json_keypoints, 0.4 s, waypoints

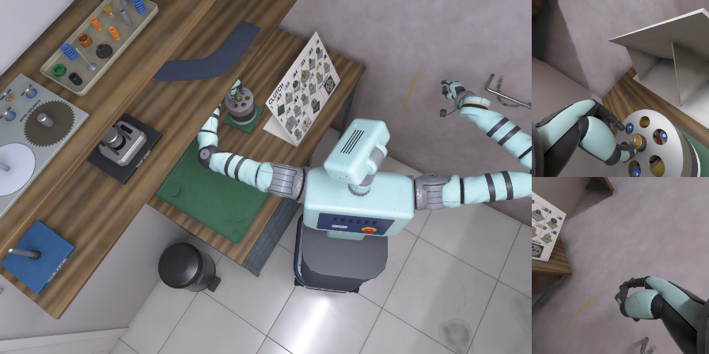R 440 -316 1163, 26 2 -97, 96 9 26, 0, tips 28 65 80, 24 92 102, 4 34 54. L 500 499 1004, 0 0 -100, -91 41 0, 16, tips 13 -20 104, 13 -60 105, 5 -37 62. Base. Camera -359 153 2351, 33 12 -93, 12 -99 -8
{"right": {"points": [409.6, -318.5, 1278.8, 430.7, -317.0, 1160.2, 449.9, -315.3, 1165.4], "thumb": [27.5, 65.1, 79.5], "index": [24.3, 91.8, 102.1], "middle": [4.2, 34.1, 53.8]}, "left": {"points": [499.4, 499.1, 1123.7, 483.3, 506.4, 1003.6, 516.1, 491.7, 1003.7], "thumb": [12.9, -19.7, 104.1], "index": [12.5, -59.9, 105.4], "middle": [5.1, -36.6, 61.8]}, "base": [0.0, 0.0, 0.000]}

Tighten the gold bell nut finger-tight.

{"right": {"points": [409.7, -318.6, 1278.7, 430.8, -317.1, 1160.1, 450.1, -315.4, 1165.3], "thumb": [27.5, 65.1, 79.4], "index": [23.8, 91.4, 101.8], "middle": [4.2, 34.1, 53.7]}, "left": {"points": [499.4, 499.1, 1126.2, 481.8, 507.1, 1006.2, 517.5, 491.0, 1006.3], "thumb": [12.9, -15.7, 105.1], "index": [13.0, -64.4, 106.4], "middle": [5.1, -37.1, 66.8]}}
